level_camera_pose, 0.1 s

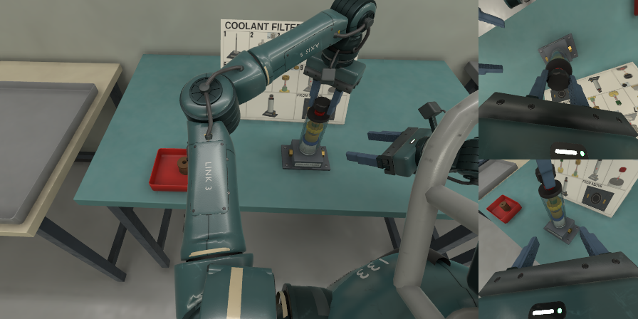R 285 462 386, -56 56 61, 74 -1 67, 80. L 198 421 481, 0 100 0, -77 0 63, 39. Base. Camera 1483, 0 80 60, 100 0 0
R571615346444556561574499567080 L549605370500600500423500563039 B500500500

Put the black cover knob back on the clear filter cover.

L549604370500600500415500552050
